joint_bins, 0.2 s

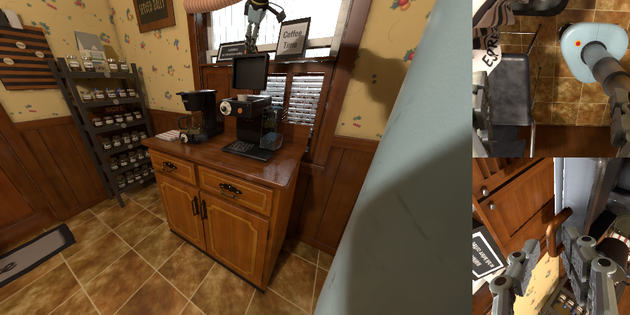R joints -24 127 47 117 -52 -36, 494 -829 483, 42 -54 -73, 0 80 -60, 25. L joints 13 134 139 -50 68 -144, 266 331 346, 0 0 -100, 0 -100 0, 104. Torso joints 486. Camera 120 -79 345, 46 -77 -44, -86 -52 0

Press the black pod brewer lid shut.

119 129 120 137 131 123 61 128 127 128 128 128 128 255 128
